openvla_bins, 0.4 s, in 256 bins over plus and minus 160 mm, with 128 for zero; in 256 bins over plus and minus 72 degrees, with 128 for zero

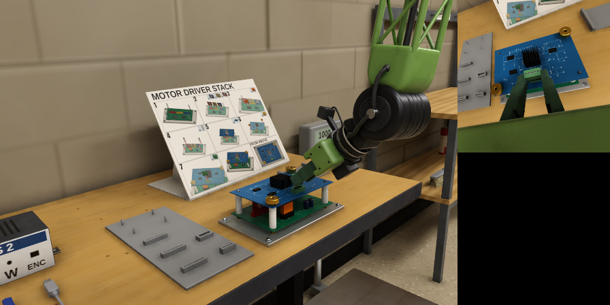R 145 56 773, -47 49 73, 76 -20 62, 27. Base. Camera 1157, -5 -96 -26

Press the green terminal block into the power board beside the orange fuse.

128 135 130 128 128 128 3 128 128 128
